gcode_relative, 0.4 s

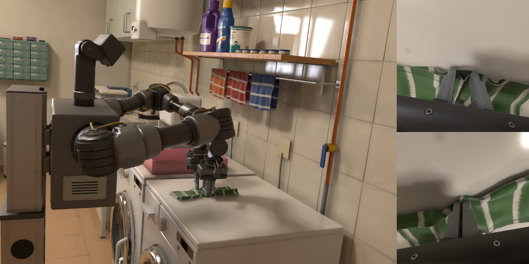R 538 97 865, 0 17 -98, -100 -2 0, 2. L 537 177 865, 0 -23 -97, 100 2 0, 23. Base. Camera -50 -1242 1375, 36 92 -18, 93 -35 8

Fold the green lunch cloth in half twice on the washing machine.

T1 G91 G1 X0.0 Y0.0 Z0.0 A0.0 B0.0 C0.0 S0.0
T2 G91 G1 X-0.4 Y0.2 Z0.0 A0.0 B-0.2 C0.0 S35.8
